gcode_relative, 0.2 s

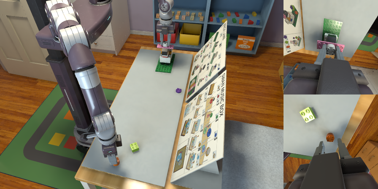R 383 -564 70, 0 -1 -100, 44 -90 1, 45. L 447 147 170, -1 0 -100, -100 -4 1, 30. Base. Camera 674 -967 873, -24 67 -70, 96 28 -6

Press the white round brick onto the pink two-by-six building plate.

T2 G91 G1 X0.7 Y-0.8 Z-1.6 A0.0 B0.0 C0.0 S0.0
